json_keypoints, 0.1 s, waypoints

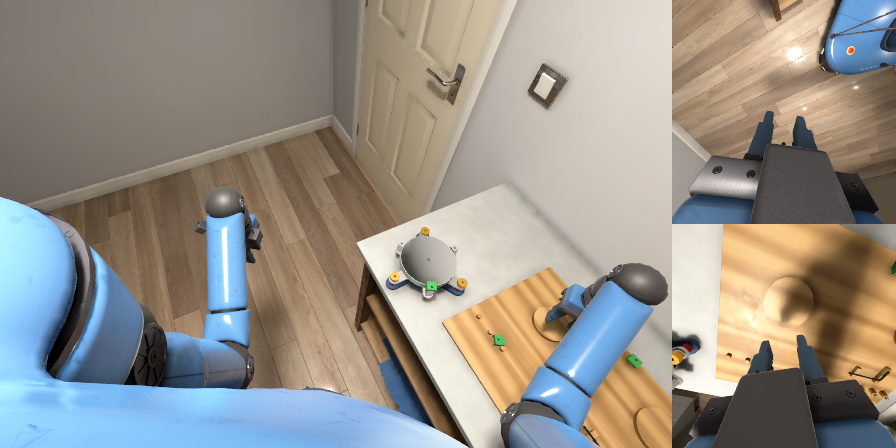R 474 -409 104, 0 1 -100, -31 -95 -1, 36. L 420 363 98, 4 -2 -100, -99 -10 -4, 30. Base. Camera 98 22 852, 53 17 -83, 31 -95 0
{"right": {"points": [473.6, -409.7, 223.8, 482.8, -381.9, 104.1, 465.2, -435.2, 103.5]}, "left": {"points": [414.9, 365.4, 217.7, 394.9, 361.0, 96.9, 444.7, 366.0, 98.8]}, "base": [0.0, 0.0, 0.000]}

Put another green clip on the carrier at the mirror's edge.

{"right": {"points": [470.8, -549.9, 204.4, 487.5, -527.9, 84.3, 454.4, -573.3, 84.5]}, "left": {"points": [415.2, 366.0, 217.6, 395.2, 361.5, 96.7, 445.0, 366.6, 98.7]}, "base": [0.5, 0.0, 0.000]}
